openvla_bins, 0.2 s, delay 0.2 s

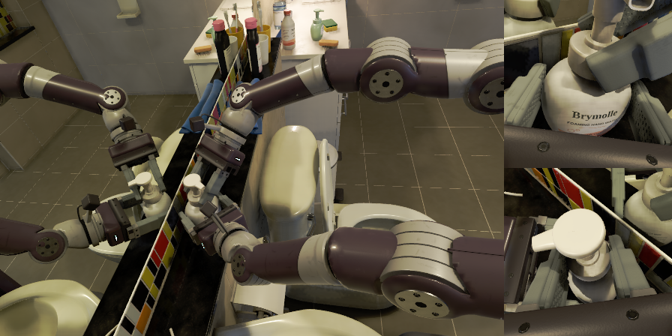R -116 55 704, -48 87 6, -71 -43 56, 43. L -111 91 734, -52 -34 78, 82 -46 34, 82. Camera 616, -13 -71 -69

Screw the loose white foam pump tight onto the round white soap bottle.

127 129 128 132 157 157 97 128 128 128 128 128 128 145
